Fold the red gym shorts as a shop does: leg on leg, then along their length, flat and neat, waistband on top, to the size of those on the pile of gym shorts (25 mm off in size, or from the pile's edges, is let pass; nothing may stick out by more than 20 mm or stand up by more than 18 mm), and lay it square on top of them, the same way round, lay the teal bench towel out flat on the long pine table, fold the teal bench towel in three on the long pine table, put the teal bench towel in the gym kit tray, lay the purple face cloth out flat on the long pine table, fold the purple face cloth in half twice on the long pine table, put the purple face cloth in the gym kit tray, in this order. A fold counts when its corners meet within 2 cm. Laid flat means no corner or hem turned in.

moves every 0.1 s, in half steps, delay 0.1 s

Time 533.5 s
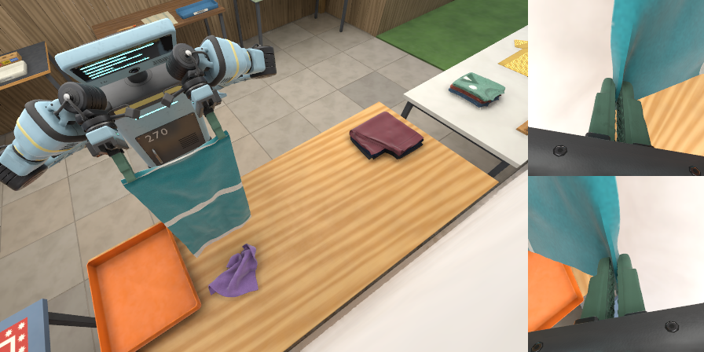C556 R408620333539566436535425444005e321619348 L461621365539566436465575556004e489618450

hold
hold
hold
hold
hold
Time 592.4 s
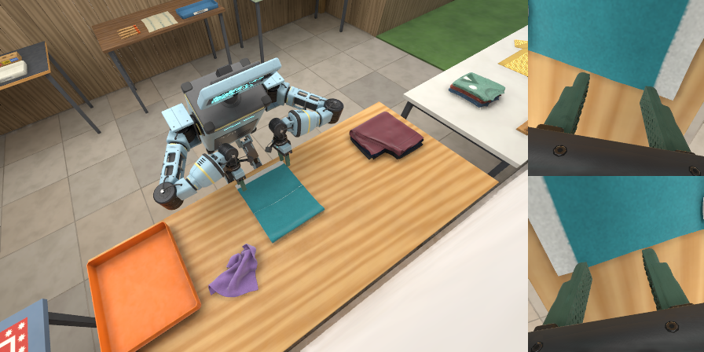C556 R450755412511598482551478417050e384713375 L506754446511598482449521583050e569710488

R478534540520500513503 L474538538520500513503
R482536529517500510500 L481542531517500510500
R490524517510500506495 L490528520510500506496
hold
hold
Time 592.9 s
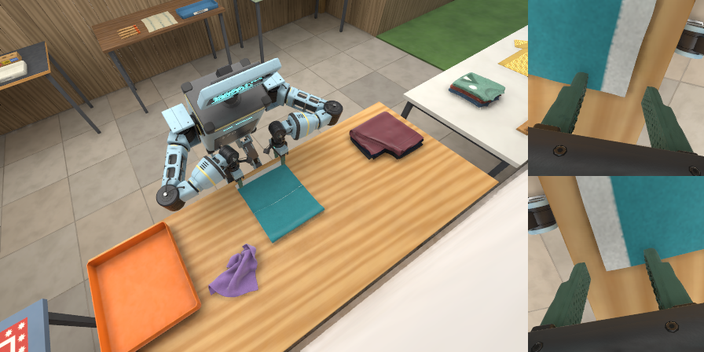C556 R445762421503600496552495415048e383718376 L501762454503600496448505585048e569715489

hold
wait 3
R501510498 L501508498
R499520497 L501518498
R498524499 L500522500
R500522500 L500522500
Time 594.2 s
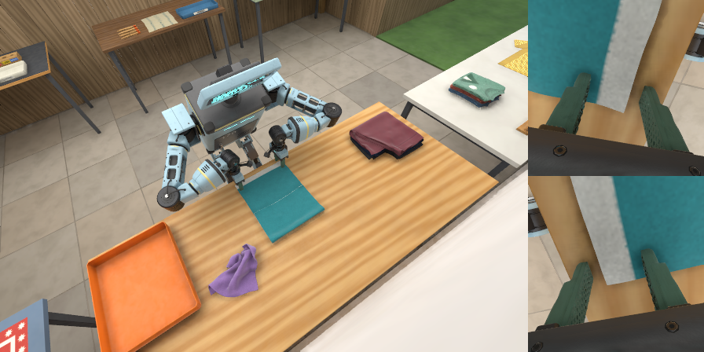C556 R445769420503600495553495415048e382722377 L501769454503600496448505585048e568719491

hold
R501504498500500500494 L501504498500500500494
R503504495500500500488 L502502497502500501488
R504504493 L503504495
R503504495502500501491 L503504495502500501490
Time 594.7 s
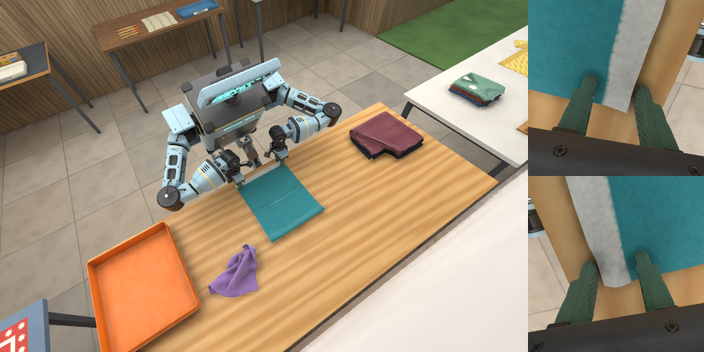C556 R446769420503600495553494415036e382722377 L501769453503600496448505585036e568719491

R503506495 L503504495
R502506497502500501496 L503504495500500500495
R503506495 L506506494
R503506495502500501493 L505506496502500501493
R504506493 L505506496
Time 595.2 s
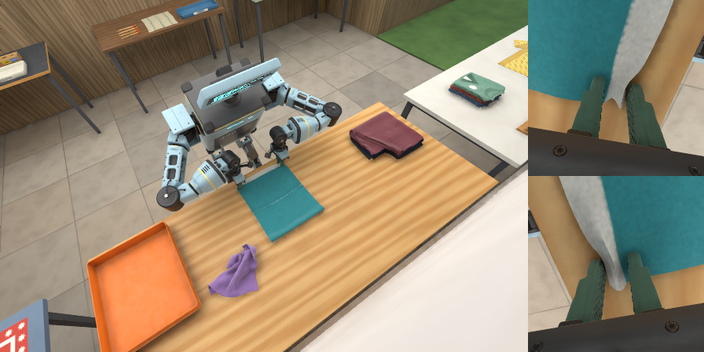C556 R447769418503600495553494415016e381722377 L502769452503600495448505585016e569719491

R500506496501500503494 L502506497502500501494
R501506494 L505504496
R503506495502500501496 L505504496501500498497
L505506496501500498500
R501506494500502500500 L505506496
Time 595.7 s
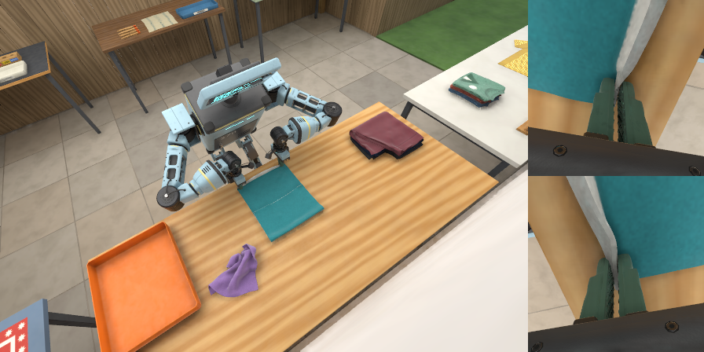C556 R447769417503600496553495415007e382721377 L502769451503600496448505585006e569719491

R502506492 L506506494
L504506493
R503506495 L503506495
hold
hold
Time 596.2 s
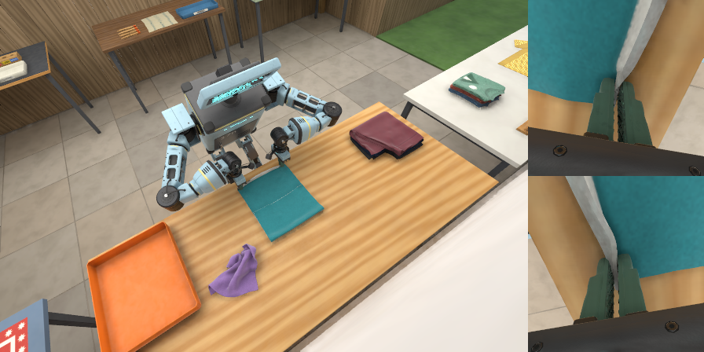C556 R448769417503600495552495415006e382721377 L503769450503600496448505585006e569719491

hold
R502490492 L503490495
R506474487 L504472490
R509464482e504470493 L508462486500500500495
R512458481 L512458484
R515456476 L515456479e503466495
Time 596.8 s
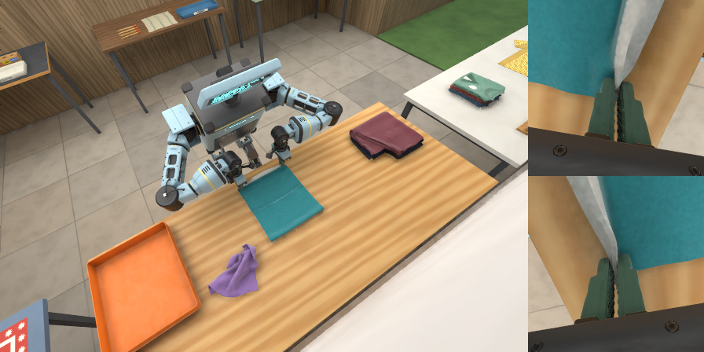C556 R449763414503600495552495415006e382716376 L504763448503600496448505585004e569715490

R518456471 L517456473
R520456468502500501500 L515456467502500501500
R520454468 L517456466
R523452467502500501500 L521454461502500501500
R522454464 L525454459503500502500
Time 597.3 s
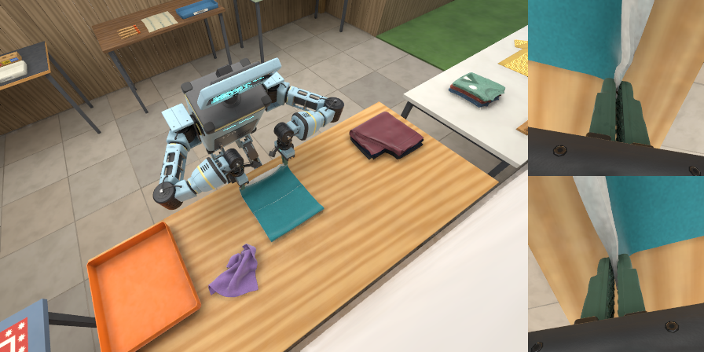C556 R454751406502600496552496415006e385709375 L509751440502600497448504585004e569707487

R524460461503500502500e511456497 L527458456
R526466455e513454498 L529464452503500502500
R530470451505500503500e517470499 L533468447505500503500
R531478449507500504500e523484500 L534474446505500503500e492470483
R536484445505500503500 L534480441505498503500e490462482
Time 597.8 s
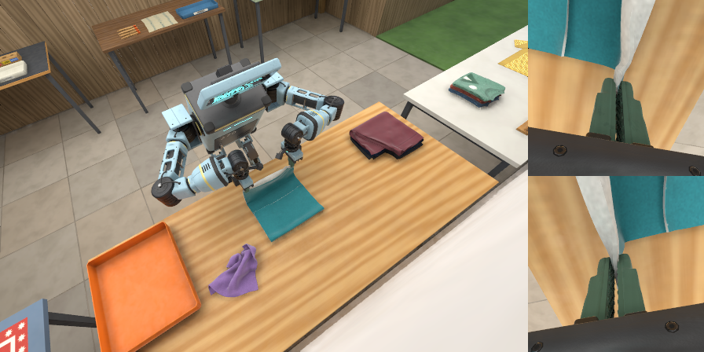C556 R461741394500600501552501415006e389701374 L517741427499600501448499585004e567701483

R539488444505500503500 L532486440505500503500e484474473
R537496443505500503500 L534494441505500503500e481492470
R534506441505500503500 L536502442505500503500e479498469
R532514440505500503500 L535514444505500503500e478504467
R533518443505500503500 L534524446505500503500e475508464
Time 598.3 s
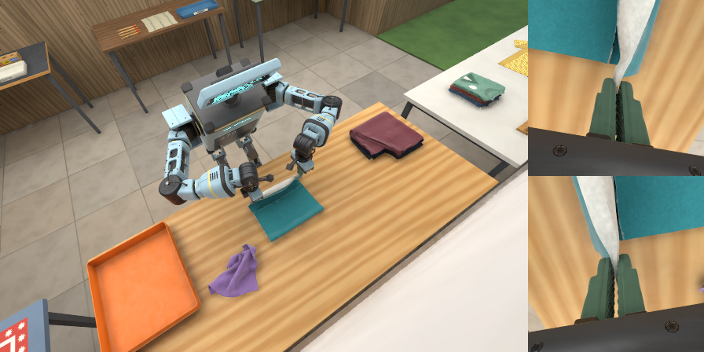C556 R471740378496600506552507415005e398700375 L526738411496600506448493585004e562698475

R531522446505500503500 L529530450505500503500e474510463
R529524450505500503500 L527528453505500503500
R528528454503500502500 L526530457505500503500
R528536458504500505500 L528534463505500503500
R523540463505500503500 L526538465505500503500
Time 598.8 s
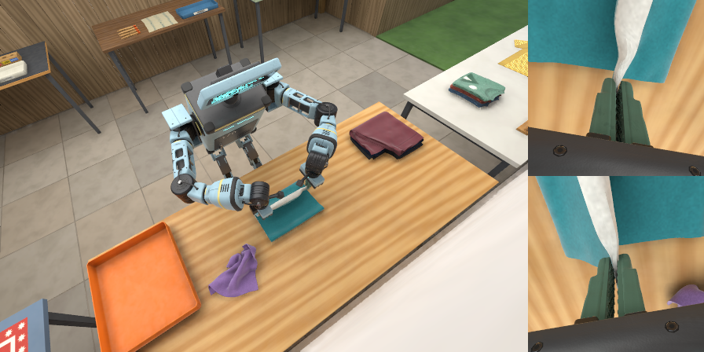C556 R479746365493599512552514416005e410702378 L533746398493599512448486585003e554701466

R520542468503500502500 L524542465505500503500
R516542470503500502500 L520542468506500501500
R516536474503500502500 L518536471
R516532477 L515532476502500501500
R516530482502500501500 L513528480502500501500
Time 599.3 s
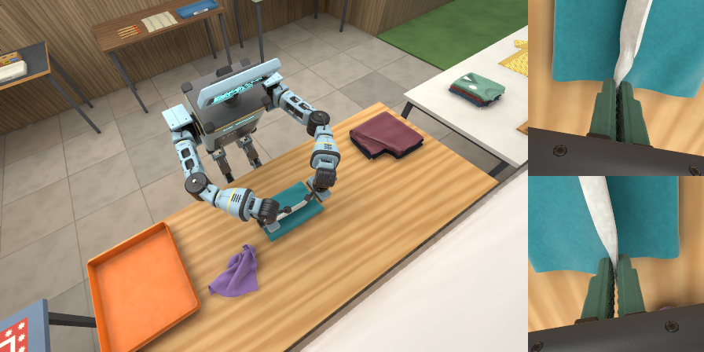C556 R484757356490598516551519416005e421706382 L539756390490598516449481584003e545705457

R509518489 L507518488
hold
hold
hold
R504502493 L505502496
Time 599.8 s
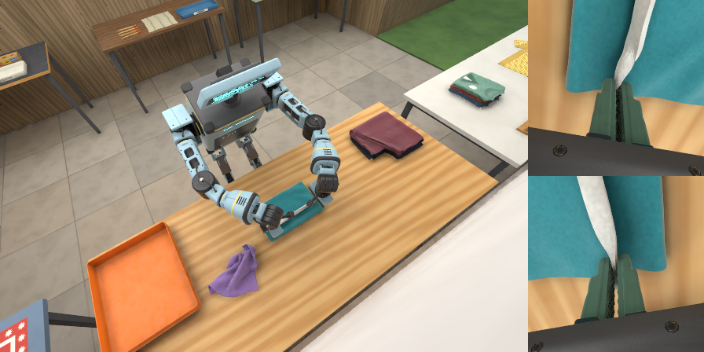C556 R485760355490598517551520416005e424707383 L540759388490598517449481584003e542706456

R509504489 L508502491502500501500
R510504487 L507504488
R510502487 L507504488
R510504487 L510504487
R510504487 L510504487
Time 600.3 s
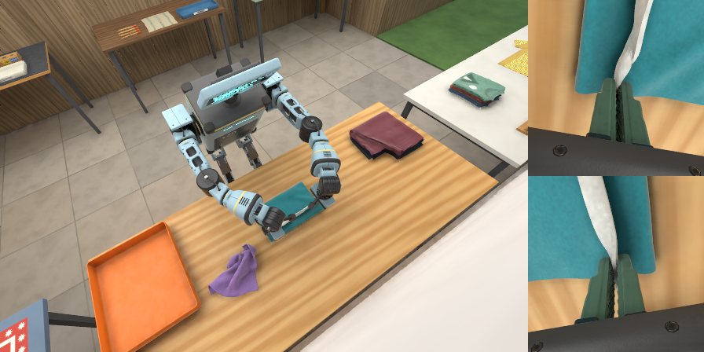C556 R488761352490598517551520416005e431706387 L542760385490598517449480584003e535705451

hold
hold
hold
hold
R504500493496500500500 L503500495497500498514
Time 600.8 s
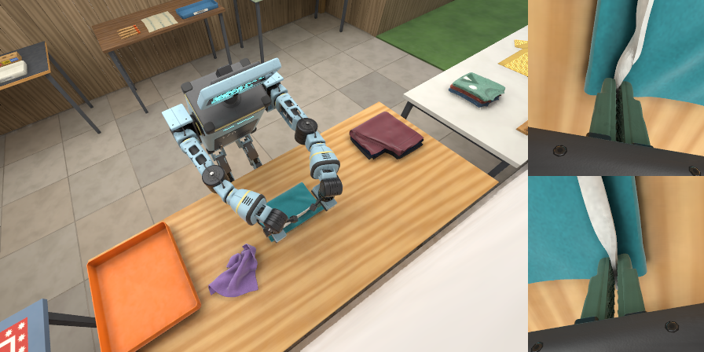C556 R489761350490598517551519416005e434706389 L543761384490598517449480584003e532705450

R507498488493500496511 L506500490492500498513
R507498488491500495500 L509500489490500496500
R505500491493500496520 L506500490493500496511
R505500491493500496500 L505500491493500496500
R504500490493500496508 L505500491493500496519
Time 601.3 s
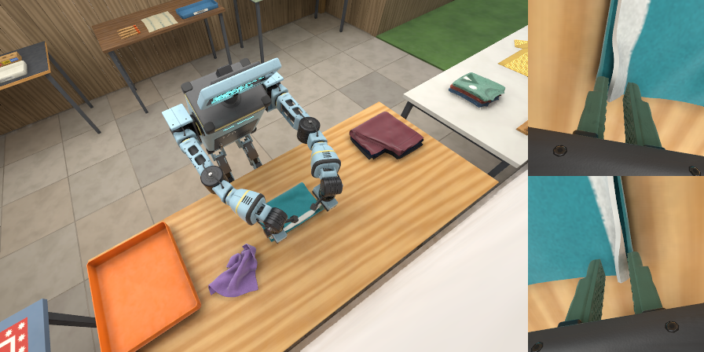C556 R490761348493599511552513415028e432705388 L545761381493599511449487585025e536705451

R506500490493500496500 L509502489493500496500
R509500489493500496500 L507502485493500496500
R509500485493500496500 L509500485493500496500
R510500480491500495504 L510498483491500495504
R513500480491500495500 L513498482491500495500
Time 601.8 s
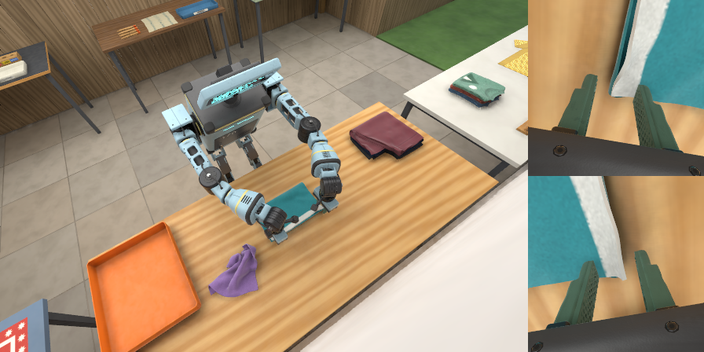C556 R492761344497600504552505415040e431705388 L547761378497600505448494585040e536705451

R512500481493500496500 L514500481493500496500
R509500489495500497500 L508500486495500497500
hold
hold
hold
